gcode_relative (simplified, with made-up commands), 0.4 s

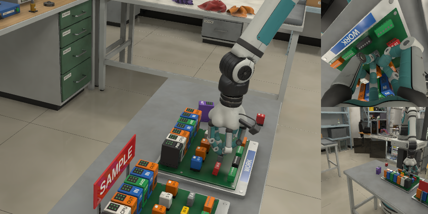R 411 312 51, 0 0 -100, 100 0 0, 1, tips 0 -8 146, 26 -9 109, 6 6 146, -8 4 146, -25 -8 108. Base. Camera 300 1332 685, 25 -85 -46, -94 -32 8

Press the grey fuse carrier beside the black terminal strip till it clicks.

G91 G1 X-0.4 Y0.5 Z-13.0 A0.0 B0.0 C0.0 S0.1
M100 (middle) 0.9 -0.2 -0.2
